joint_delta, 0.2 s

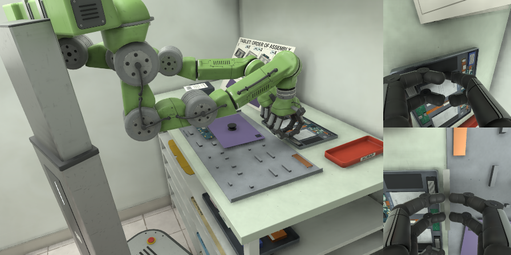R joints 27 -6 82 34 125 141 -58, 486 -407 34, 2 0 -100, -91 41 -2, 4, tips 19 -10 131, 18 10 131, -18 10 131, -18 -10 131. L joints -43 77 -12 20 160 66 -8, 634 -307 19, 36 -30 -88, 75 -47 46, 0, tips 0 0 147, 18 -11 108, -18 -11 108, -18 11 108. Torso joints 639. Base. Camera -306 -848 540, 58 68 -45, 72 -68 -12

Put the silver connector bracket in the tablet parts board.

R517437531525496502480496t500509494i500485490m500486491r500515490 L500497498492503494503500t502499500i500500500m500500500r500500501 B500500500
